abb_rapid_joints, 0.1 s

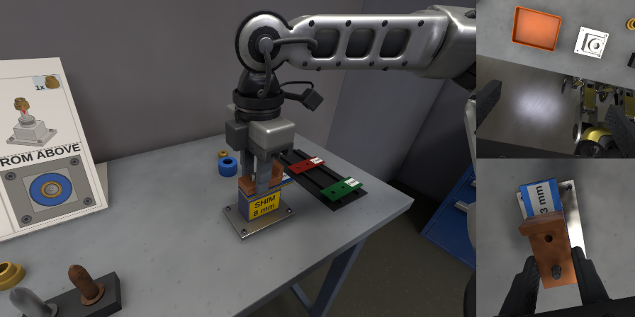R joints 128 54 -109 120 -65 90 -28, 352 -206 92, 0 -1 -100, -100 -1 0, 34. L joints 5 143 18 79 143 -115 8, 299 373 348, 0 0 -100, 0 -100 0, 110. Torso joints 245. Base. Head -29 33. Camera 118 -43 318, 73 -41 -54, -49 -87 0
T_ROB_R: MoveAbsJ [128.4,53.9,-109.2,120.4,-65.2,90.5,-27.7], vmax, fine, tool0;
T_ROB_R: g_MoveTo 33.8;
T_ROB_L: MoveAbsJ [5.4,142.7,18.3,78.9,143.1,-115.2,8.2], vmax, fine, tool0;
T_ROB_L: g_MoveTo 110.0;
Set_torso [244.9];
Set_base [0.0,0.0,0.0];
Set_head [-29.0,32.9];

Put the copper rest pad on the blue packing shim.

T_ROB_R: MoveAbsJ [128.2,53.9,-109.3,120.6,-65.5,90.3,-27.6], vmax, fine, tool0;
T_ROB_R: g_MoveTo 23.8;
T_ROB_L: MoveAbsJ [5.5,142.7,18.3,79.0,143.1,-115.2,8.3], vmax, fine, tool0;
